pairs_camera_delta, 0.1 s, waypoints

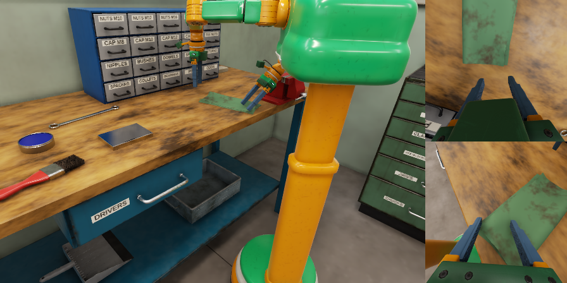R 142 -153 1108, -65 73 21, -24 -46 85, 60. L -67 -261 1173, -1 87 49, -28 46 -84, 50. Camera 1293, 4 -88 -48

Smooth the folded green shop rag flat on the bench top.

R: position x=+4 y=-14 z=-6 rotation rx=-0.1 ry=-0.1 rz=-0.3 grip=-20 | L: position x=+18 y=+2 z=-4 rotation rx=+1.9 ry=-6.8 rz=-9.4 grip=+10
